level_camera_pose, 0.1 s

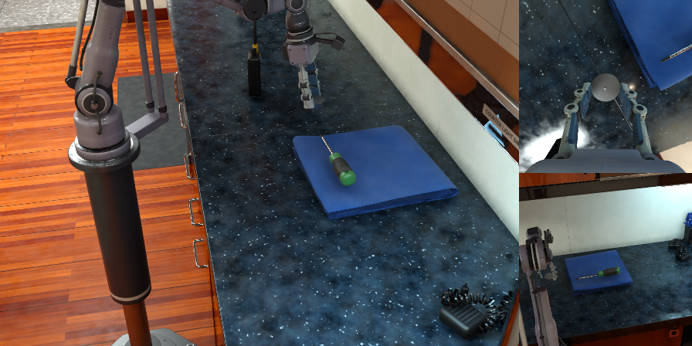R 115 716 1340, 20 98 -7, -33 0 -94, 47. Camera 798, -1 57 82, 100 2 0
R529679585520598493467500406047

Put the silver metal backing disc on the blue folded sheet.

R534677576520598494471500404038
